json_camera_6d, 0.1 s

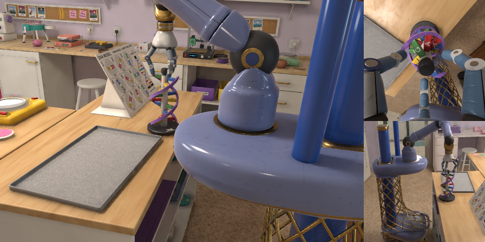R -66 -188 1159, -4 92 38, 99 8 -8, 72, tips 0 -44 146, 39 22 147, -38 22 146. Base. Camera 1270, 4 -92 -38
{"arm": {"position": [-0.066, -0.188, 1.159], "rotation": [0.107, -0.373, 0.921, 0.993, 0.077, -0.085], "gripper": 0.072, "thumb": [0.000, -0.044, 0.146], "index": [0.039, 0.022, 0.147], "middle": [-0.038, 0.022, 0.146]}, "base": [0.000, 0.000, 0.000]}

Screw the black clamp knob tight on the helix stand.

{"arm": {"position": [-0.065, -0.201, 1.154], "rotation": [0.107, -0.373, 0.922, 0.993, 0.076, -0.085], "gripper": 0.073, "thumb": [0.000, -0.044, 0.146], "index": [0.039, 0.022, 0.147], "middle": [-0.039, 0.022, 0.146]}, "base": [0.000, 0.000, 0.000]}
